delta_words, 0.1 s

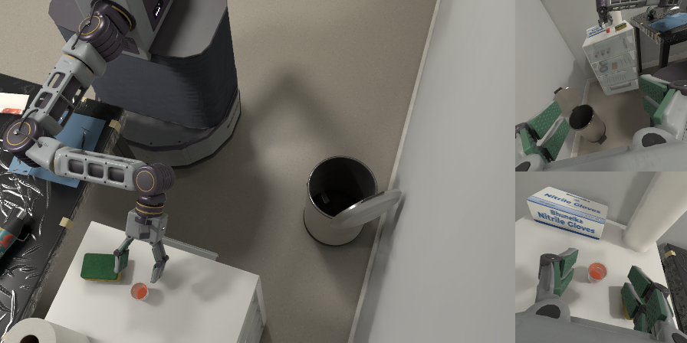R -334 1268 300, -22 57 -79, -96 0 27, 80. L -39 1224 1148, -13 41 -90, -98 8 17, 112. Camera 2119, -4 92 40, 100 4 0

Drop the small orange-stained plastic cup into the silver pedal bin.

R left 4 down 19 near 18 tipaway 0 L right 0 tipaway 0
